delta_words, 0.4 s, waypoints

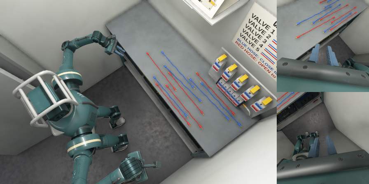R -90 893 -25, 11 99 3, 31 -1 -95, 22. L -253 1122 701, 65 74 -18, -26 -1 -97, 23. Base. Camera 1393, -12 93 34, 99 12 0

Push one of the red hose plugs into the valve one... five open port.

R right 2 down 1 away 2 tipaway 0 L right 2 down 1 away 1 tipaway 0 B577519500
